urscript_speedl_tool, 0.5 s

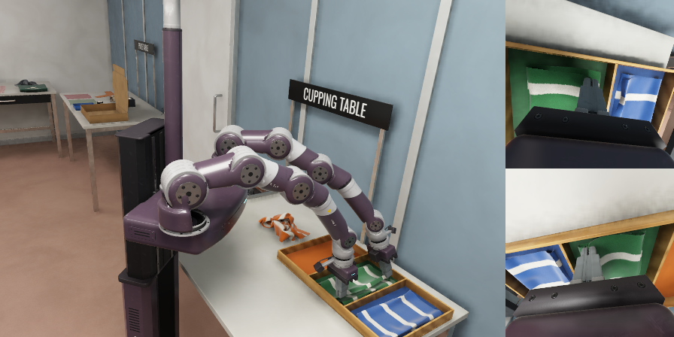R 345 834 1052, 11 99 4, -51 2 86, 2. L 542 836 1177, 37 93 -4, 47 -22 -85, 2. Base. Camera 885, 2 36 93, 100 -6 0

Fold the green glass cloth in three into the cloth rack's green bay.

speedl(in_tool([0.004, 0.000, 0.024, 0.00, 0.00, 0.00]), a=5) # right
rq_move(255) # right
speedl(in_tool([-0.006, -0.004, 0.018, -0.02, 0.01, 0.00]), a=5) # left
rq_move(255) # left
set_base([0.000, 0.000, 0.000])
